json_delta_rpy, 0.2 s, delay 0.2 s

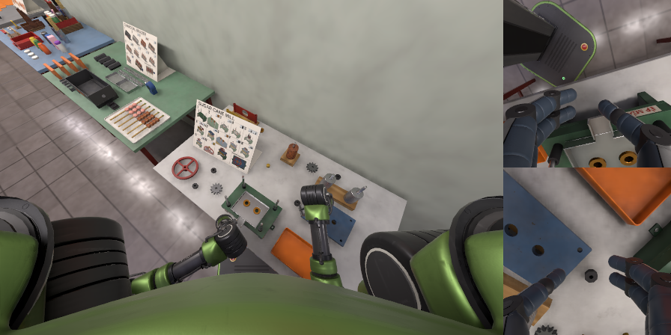R 318 -270 137, 0 5 -100, -17 98 5, 51, tips 0 -35 145, 12 34 146, -12 34 147. L 224 90 138, -1 -2 -100, 87 50 -2, 26, tips 0 22 146, 12 -21 147, -12 -21 146. Base. Head 0 60. Camera 98 0 914, 50 0 -87, 0 -100 0

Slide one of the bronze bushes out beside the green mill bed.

{"right": {"position": {"x": 22.1, "y": 14.6, "z": -13.5}, "rotation": {"roll": 3.0, "pitch": 0.6, "yaw": -2.0}, "grip": 0.34, "thumb": {"thumb_x": 0.0, "thumb_y": 4.1, "thumb_z": 0.0}, "index": {"index_x": 0.0, "index_y": -5.1, "index_z": 0.1}, "middle": {"middle_x": 0.0, "middle_y": -5.1, "middle_z": 0.1}}}
